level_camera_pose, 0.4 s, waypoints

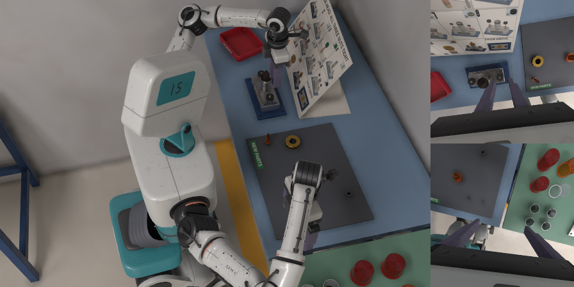R 173 1253 631, 0 100 0, 32 0 -95, 128. L 150 1264 1193, 1 100 0, 20 -1 -98, 36. Base. Camera 1425, -4 81 59, 100 4 0
R543813408500600500532500405128 L537816548501600500520499402036 B500500500

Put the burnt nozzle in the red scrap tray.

L532820565500600500520500402036
